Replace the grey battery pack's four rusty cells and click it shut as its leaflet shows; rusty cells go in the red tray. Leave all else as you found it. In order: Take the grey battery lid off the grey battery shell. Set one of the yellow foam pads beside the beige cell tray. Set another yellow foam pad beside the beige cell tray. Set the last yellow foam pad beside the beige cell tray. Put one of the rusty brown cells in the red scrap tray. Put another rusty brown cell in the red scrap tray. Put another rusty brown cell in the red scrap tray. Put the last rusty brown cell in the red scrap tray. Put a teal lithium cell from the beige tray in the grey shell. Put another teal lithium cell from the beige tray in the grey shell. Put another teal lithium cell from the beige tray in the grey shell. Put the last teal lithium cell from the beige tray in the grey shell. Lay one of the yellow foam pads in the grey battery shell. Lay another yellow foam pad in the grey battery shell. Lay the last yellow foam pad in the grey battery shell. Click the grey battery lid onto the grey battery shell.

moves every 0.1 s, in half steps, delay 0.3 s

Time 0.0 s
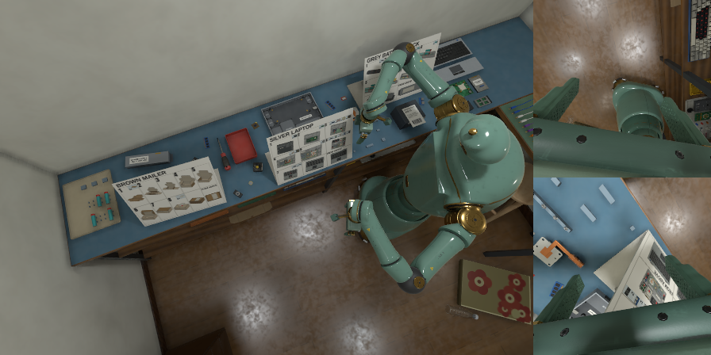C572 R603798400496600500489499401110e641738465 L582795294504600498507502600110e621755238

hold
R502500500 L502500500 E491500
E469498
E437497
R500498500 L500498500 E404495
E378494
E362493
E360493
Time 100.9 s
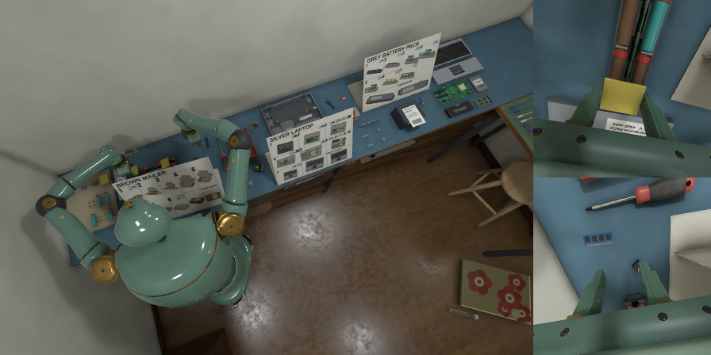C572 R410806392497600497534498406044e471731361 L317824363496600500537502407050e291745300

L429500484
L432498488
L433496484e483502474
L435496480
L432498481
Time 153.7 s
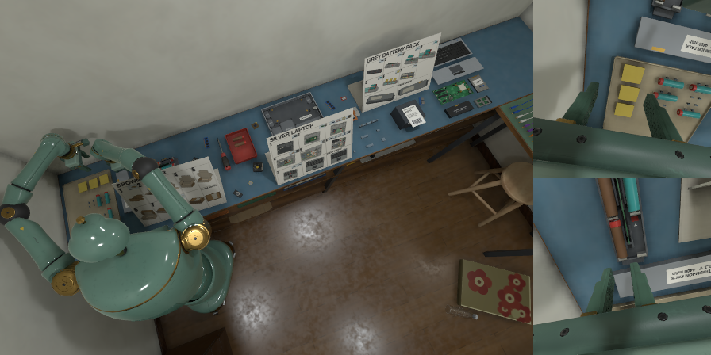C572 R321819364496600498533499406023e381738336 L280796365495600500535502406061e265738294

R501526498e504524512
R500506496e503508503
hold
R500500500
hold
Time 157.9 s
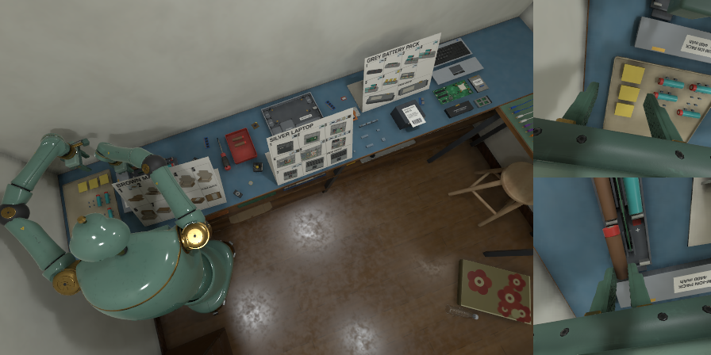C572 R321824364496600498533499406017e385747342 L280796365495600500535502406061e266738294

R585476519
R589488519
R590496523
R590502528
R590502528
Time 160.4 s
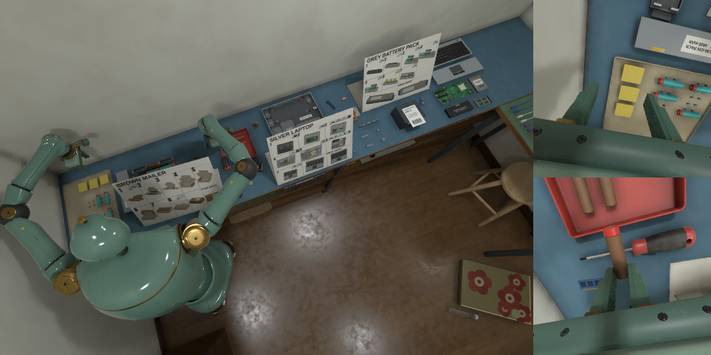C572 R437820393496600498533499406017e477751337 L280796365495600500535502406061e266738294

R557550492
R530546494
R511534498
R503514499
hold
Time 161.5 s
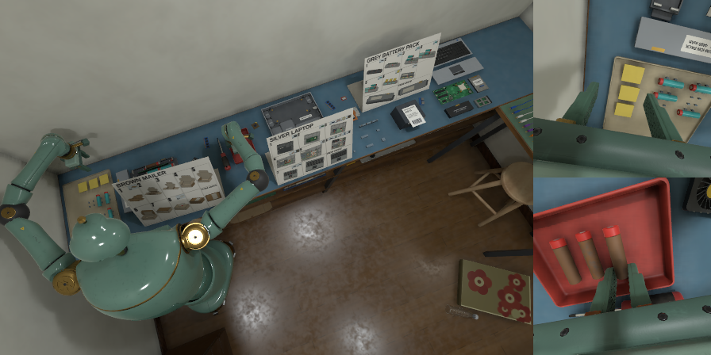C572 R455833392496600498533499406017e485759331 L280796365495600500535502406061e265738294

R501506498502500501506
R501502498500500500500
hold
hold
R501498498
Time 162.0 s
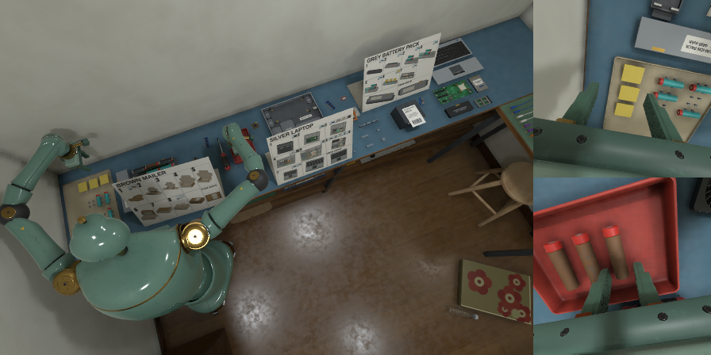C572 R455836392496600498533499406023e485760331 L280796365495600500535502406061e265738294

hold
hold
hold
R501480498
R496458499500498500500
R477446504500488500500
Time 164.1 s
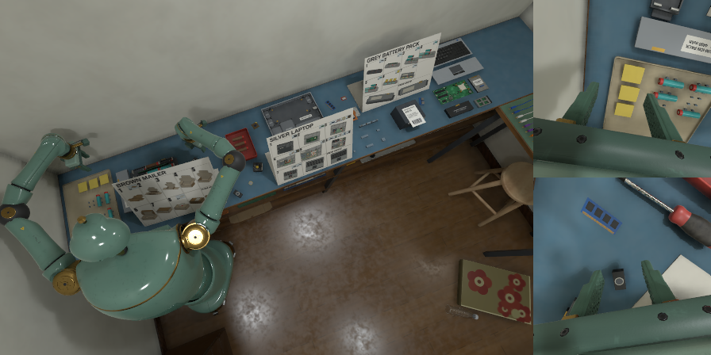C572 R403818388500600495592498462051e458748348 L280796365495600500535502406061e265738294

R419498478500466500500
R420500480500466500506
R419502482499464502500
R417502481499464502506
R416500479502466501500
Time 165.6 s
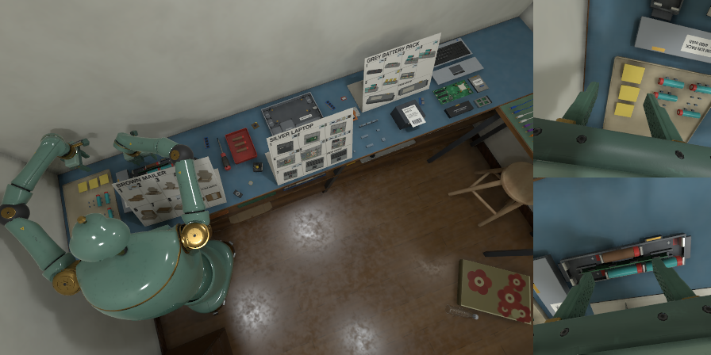C572 R345820376503600496594499533078e410749353 L280796365495600500535502406061e265738294

hold
Re495488496
Re487468489
Re485458484
Re482456480
Re476456478
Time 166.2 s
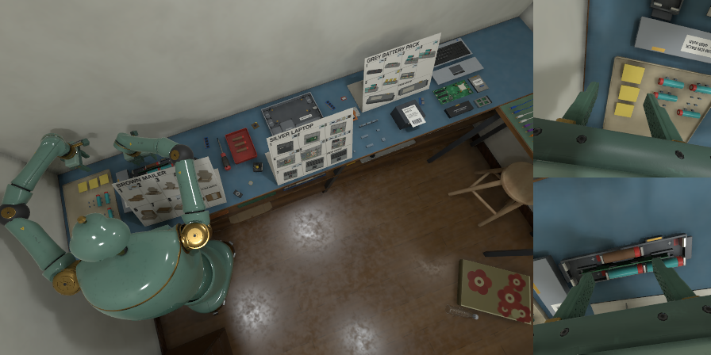C572 R345820376502600496594499533078e409745352 L280796365495600500535502406061e265738294

Re475460476 Le502498501
Re477466476
hold
hold
R500496500
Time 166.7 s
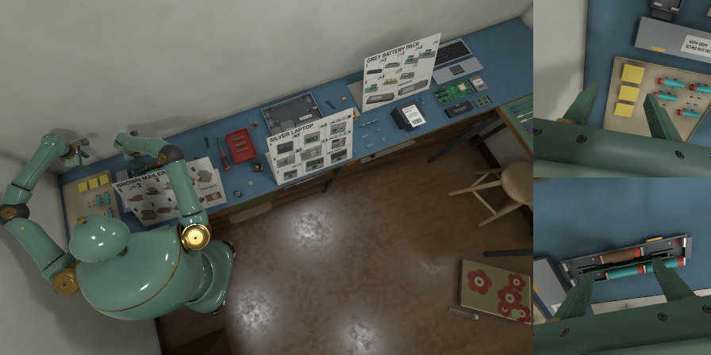C572 R345820376502600496594499533078e403734346 L280796365495600500535502406061e266738294

hold
hold
R502514501
R504528501e503524514
R504532501e508534518
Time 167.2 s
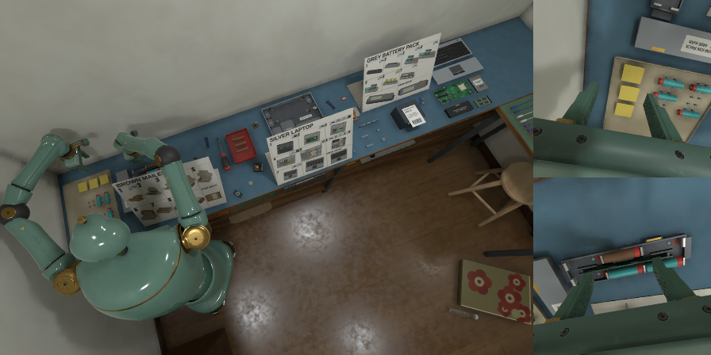C572 R345820376502600496594499533078e402734346 L280796365495600501535502406061e265738294

R504532500e513534518
R504532500e511534517
R503528499e508528512
R503518499e506518507
hold
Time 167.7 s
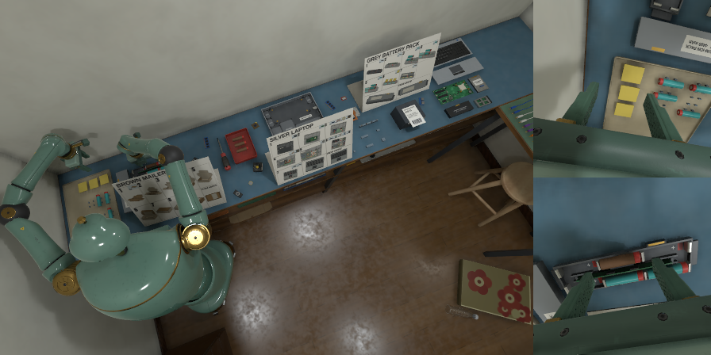C572 R346828376502600496594499533078e405742350 L280796365495600500535502406061e265738294

hold
hold
R499500497
R500502496
R498506495
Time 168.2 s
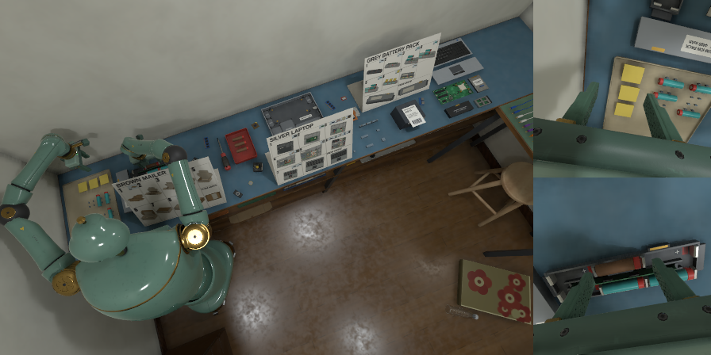C572 R346831376502600496594499533078e405744351 L280796365495600500535502406061e266738294

R498508495500502500496
R498510495
R500510496
R500510496
R501508496
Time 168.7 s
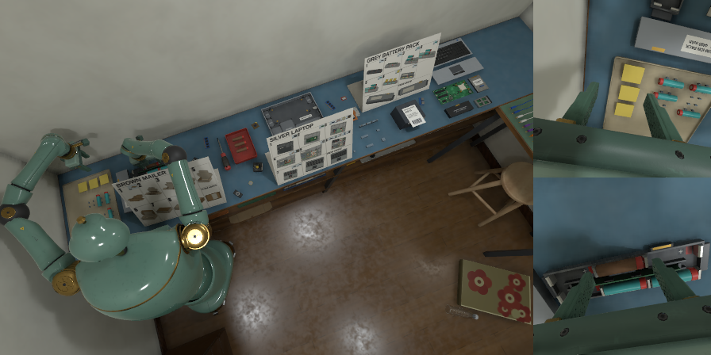C572 R345834375502600496595499532074e404745351 L280796365495600500535502406061e266738294

hold
R501502498500500500503
R501502498500500500503
R500500500500500500495
hold
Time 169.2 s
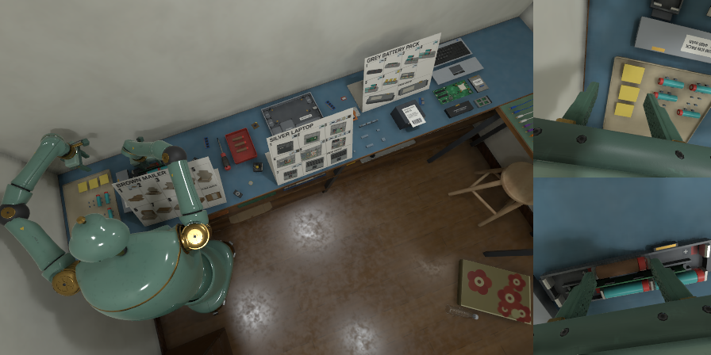C572 R345835375502600496595499532077e404746351 L280796365495600500535502406061e266738294

hold
hold
R500504500
R499504502500500500492
R499506502
R499506502500500500492
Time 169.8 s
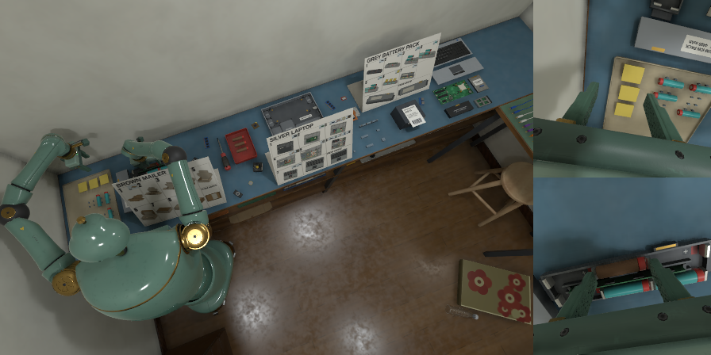C572 R345835375502600496595499532072e404746351 L280796365495600500535502406061e266738294

hold
R499506502500500500492
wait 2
R499504502
R499500502
R499498502
R499494502
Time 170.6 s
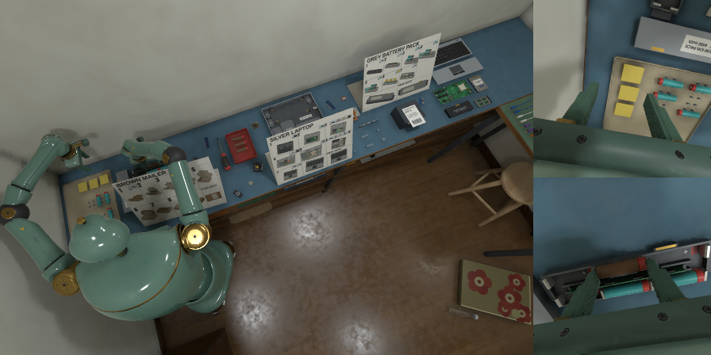C572 R345835375502600496595499533064e404747351 L280796365495600501535502406061e266738294

R499490502
R500490500
hold
hold
R501498498
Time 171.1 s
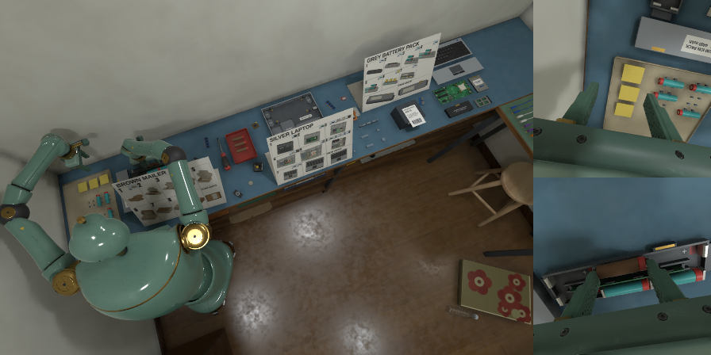C572 R345834375502600496595499533064e404746351 L280796365495600500535502406061e266738294

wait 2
R501494498
R501492498
R501488498
R501482498
R501480498
R499482497
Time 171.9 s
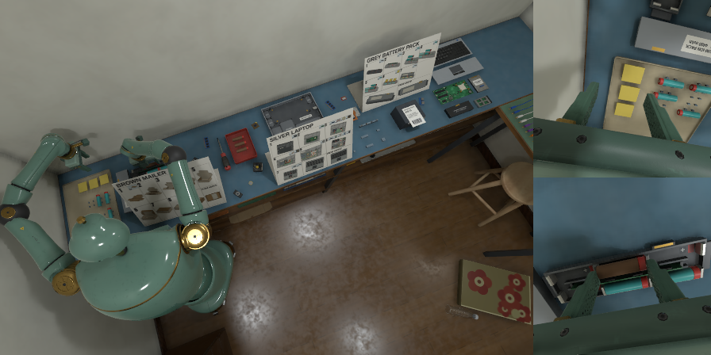C572 R345833375502600496595499533064e404745351 L280796365495600500535502406061e266738294

R499488497
R498492499
R498494499
hold
hold
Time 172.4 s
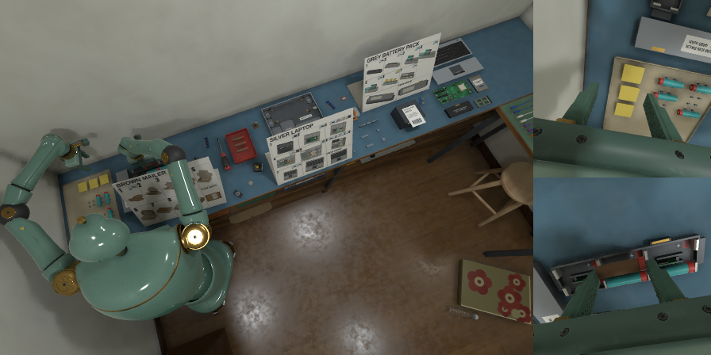C572 R345829375502600496595499532064e405743350 L280796365495600500535502406061e266738294

hold
R504484500
R510468502
R535464509
R560472516
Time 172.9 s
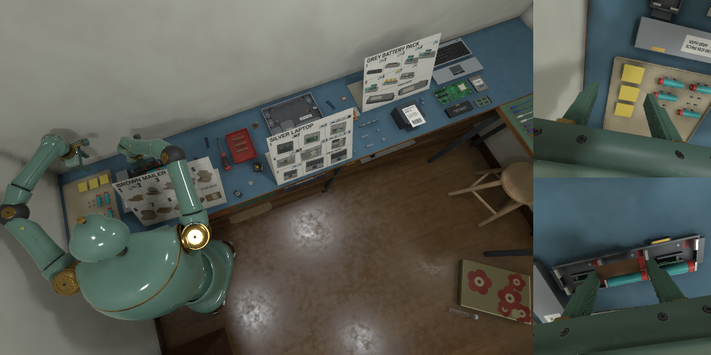C572 R345826375502600496595499533064e405742350 L280796365495600500535502406061e266738294

R574480520
R579488517
R580494515e576498508
R579496517e574508507
R579500517e572506502
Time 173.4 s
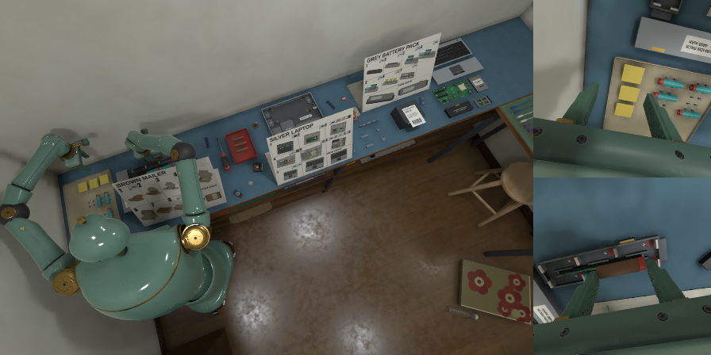C572 R363820379502600496595500533064e420736351 L280796365495600500535502406061e266738294

R580500515e575514501
R581498518
R580504520
R578500525e566516491
R579498524e564520490
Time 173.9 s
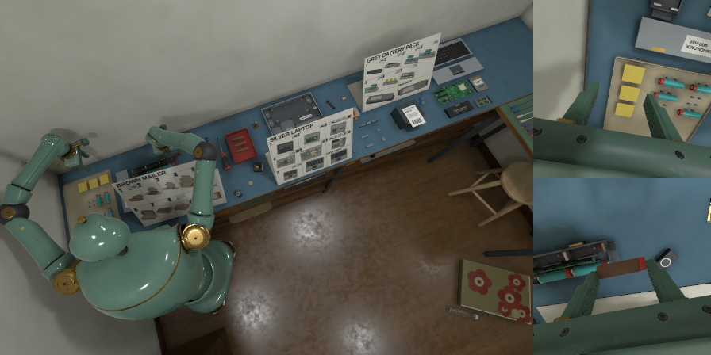C572 R383820383502600496595500533064e441739351 L280796365495600500535502406061e265738294

R581498522e563522487
R579498522e558518483
R578502521e554518482
R577498523e552522481
R579498522
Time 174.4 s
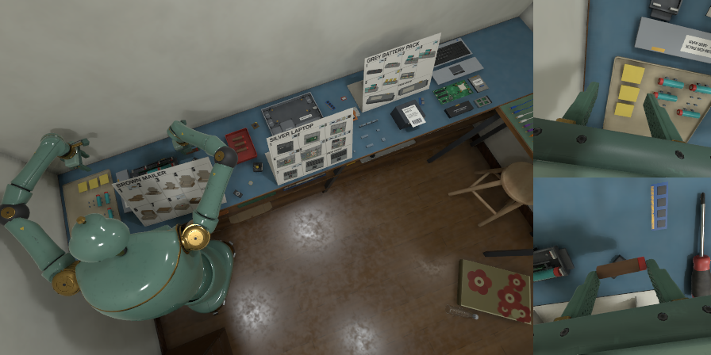C572 R405820390502600496595500533064e459744347 L280796365495600500535502406061e266738294

R580500520
R580500514e545518477
R580500505e549522474
R579500496
R576500486
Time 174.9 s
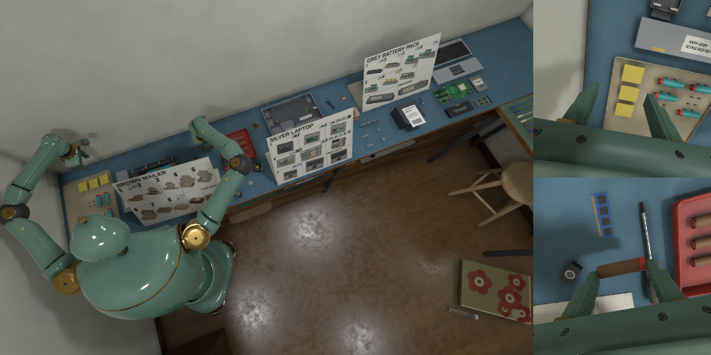C572 R430821395502600496595500533064e472749341 L280796365495600500535502406061e265738294

R577504482e549526461 Le498500499
R580508488
R583508491500498500500
R581506490
R571520488
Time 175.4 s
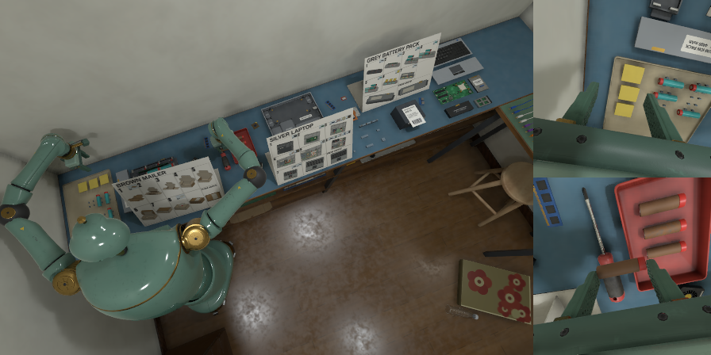C572 R449822392502600496595499533064e485755330 L280796365495600501535502406061e265738294

R557538490
R533542493
R510534495
R501518496
hold
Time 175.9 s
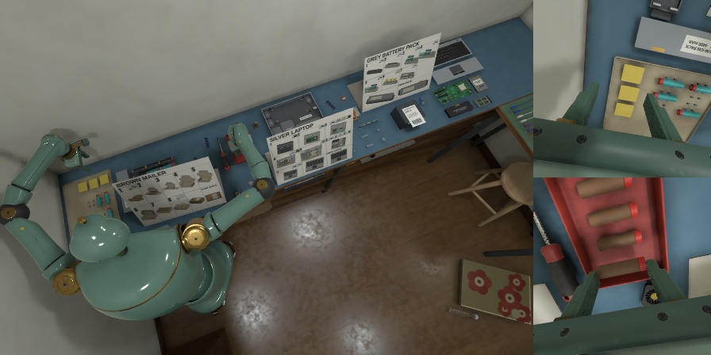C572 R466829389502600496594500534064e492761323 L280796365495600500535502406061e265738294

hold
R500498500
hold
R500504500
R500508500
R498512499
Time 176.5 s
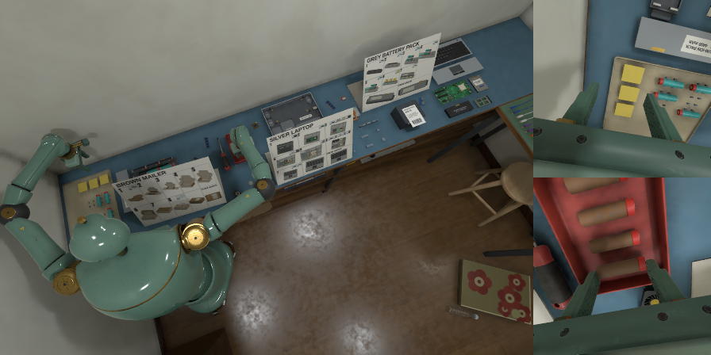C572 R466832389502600496594499534064e492761322 L280796365495600500535502406061e265738294

R499512497
R499506497
hold
hold
R501498498500500500514
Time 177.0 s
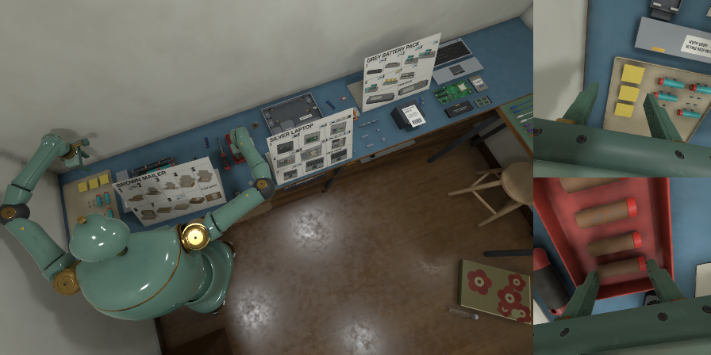C572 R466835389502600496594499533064e492762323 L280796365495600500535502406061e265738294

R501498498500500500509
hold
R500500500
R500490500
R499474497
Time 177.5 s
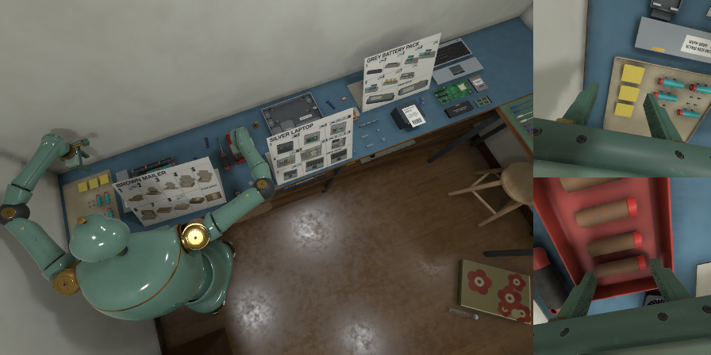C572 R466835389502600496594499534073e492762323 L280796365495600500535502406061e265738294

R497454497
R496438500
R491430501
R487426499
R488424498
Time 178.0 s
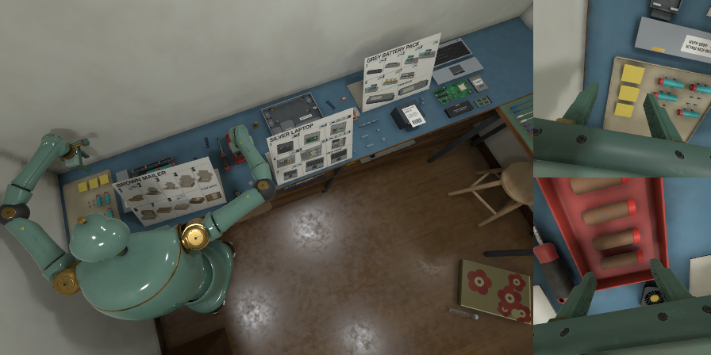C572 R466826389502600496594499534073e492760322 L280796365495600500535502406061e265738294

R486424497
R488434498
R489452500
R494472500
R498488499
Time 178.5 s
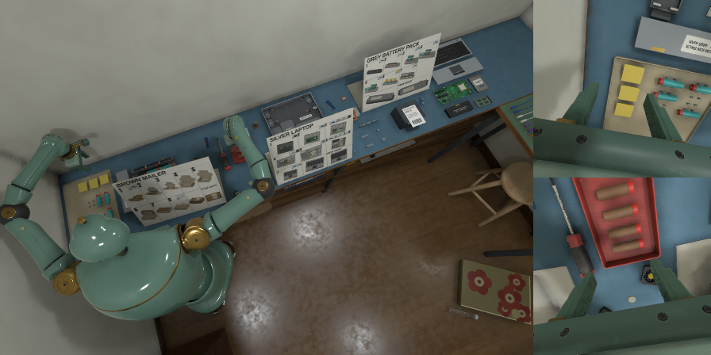C572 R462806389502600497594499533073e491756323 L280796365495600500535502406061e265738294

hold
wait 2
R499500497 L499498497
R497500497 L497498497 B500499500
R495498496 L494500498 B500497500
R493498495 L493500497 B500496500
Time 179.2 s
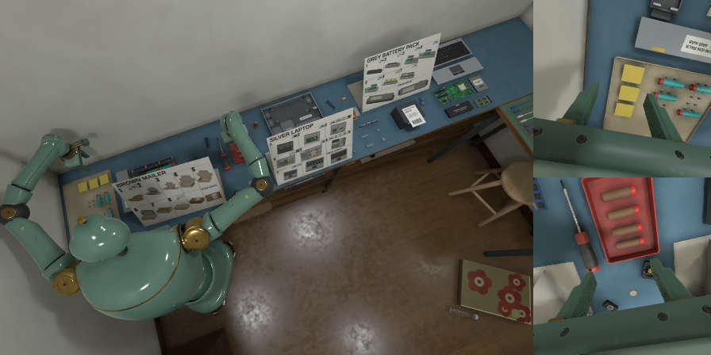C572 R461802389502600496594499533073e490754324 L280796365495600500535502406061e265738294

R491500496 L491498495 B500495500
R488500493 L488498493 B500493500
R486498492 L487498495 B500492500
R486500492 L487498495 B500492501
R484500492 L481500493 B500491501
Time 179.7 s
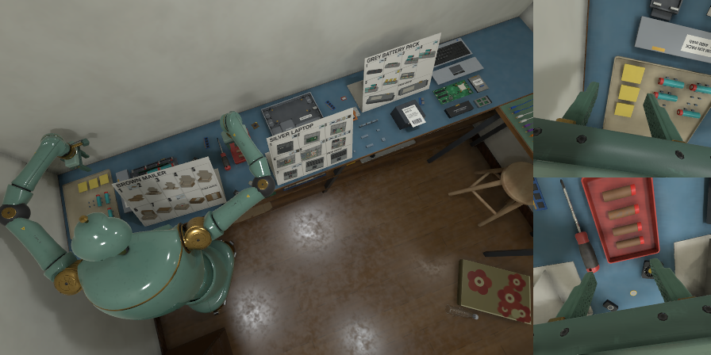C572 R461802389502600496594499533073e493754325 L280796365495600500535502406061e266738293

R480498490 L478500490 B500489500
R480498490 L480498490 B500488500
R480500490 L480498490 B500488500
R476498489 L476500491 B500487500
R475498488500502500500 L474500490 B500486501
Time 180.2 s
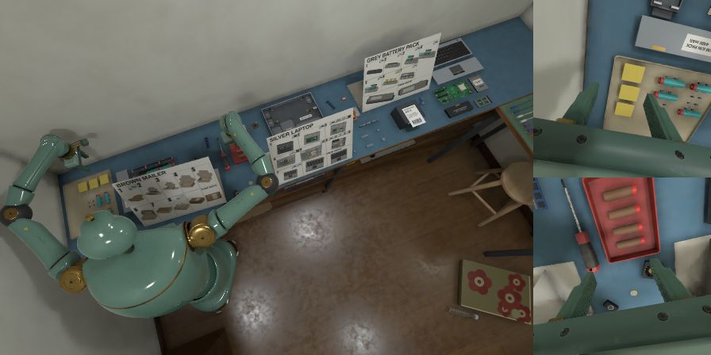C572 R461802389502600496594499534073e497754327 L280796365495600501535502406061e269739293

R475500488 L475498488 B500486501
R473498487 L475498488e492496488 B500486500
R471498487 L472498489 B500485500
R473500487 L472498489 B500484501
R473500487 L471500487 B500484501
